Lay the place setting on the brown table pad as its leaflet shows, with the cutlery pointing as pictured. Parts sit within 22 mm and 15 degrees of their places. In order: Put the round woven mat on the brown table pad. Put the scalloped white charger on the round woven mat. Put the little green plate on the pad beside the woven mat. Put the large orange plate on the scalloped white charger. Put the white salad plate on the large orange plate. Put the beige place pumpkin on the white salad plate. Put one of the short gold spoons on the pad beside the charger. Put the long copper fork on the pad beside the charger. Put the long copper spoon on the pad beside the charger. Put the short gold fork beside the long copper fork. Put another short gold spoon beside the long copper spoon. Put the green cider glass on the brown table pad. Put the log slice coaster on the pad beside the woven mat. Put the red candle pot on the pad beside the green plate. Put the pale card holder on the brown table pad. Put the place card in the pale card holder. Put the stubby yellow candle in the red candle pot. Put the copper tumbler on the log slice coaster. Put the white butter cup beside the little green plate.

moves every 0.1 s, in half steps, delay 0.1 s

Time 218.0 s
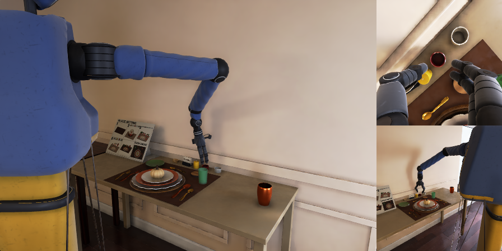C512 R527650674519598509519506402054t500461676i515538678m485537678e535502580

R501494504500488498500
R500494500500494500500
hold
hold
hold
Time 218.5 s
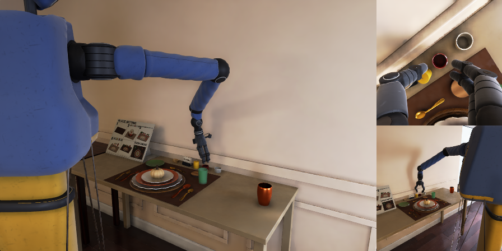C512 R528650675518598510527505404054t500461676i515538678m485537678e535502579

hold
R502514502e488508516
R505532503e482516525
R507544505
R507548505
